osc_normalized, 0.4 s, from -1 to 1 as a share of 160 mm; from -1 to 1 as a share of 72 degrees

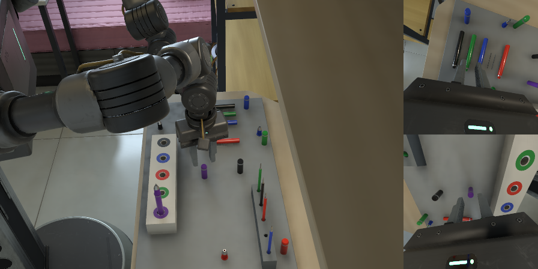R 521 -250 978, 0 1 -100, -100 -5 0, 32. L 574 -37 976, 45 -8 -89, -17 -99 0, 22. Base. Camera 382 -942 1742, 14 70 -70, 97 -24 -4

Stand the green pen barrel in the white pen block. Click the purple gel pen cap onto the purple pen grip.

[0.000, 0.000, 0.000, 0.000, 0.000, 0.000, 0.41, 0.015, 0.011, 0.000, -0.002, -0.015, -0.012, 0.61, 0.000, 0.000, 0.000]
